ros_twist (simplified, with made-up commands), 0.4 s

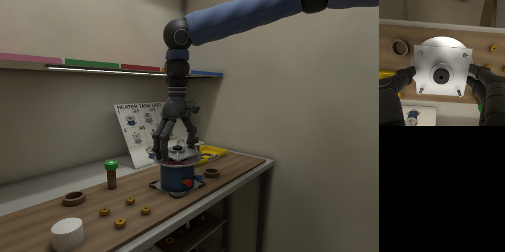R 877 -198 139, 0 -1 -100, -2 100 -1, 112, tips 0 -68 178, 15 66 179, -15 66 179. Base. Camera 369 310 344, 66 -73 -17, -74 -67 1

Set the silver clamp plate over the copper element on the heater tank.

twist: {linear: {x: 0.000, y: 0.002, z: -0.002}, angular: {x: 0.00, y: 0.00, z: 0.00}}
gripper: {position: 0.152}
thumb: {thumb_x: 0.000, thumb_y: -0.065, thumb_z: -0.010}
index: {index_x: 0.000, index_y: 0.060, index_z: -0.009}
middle: {middle_x: 0.000, middle_y: 0.062, middle_z: -0.004}
cmd_vel: {linear: {x: 0.000, y: 0.000}, angular: {z: 0.000}}
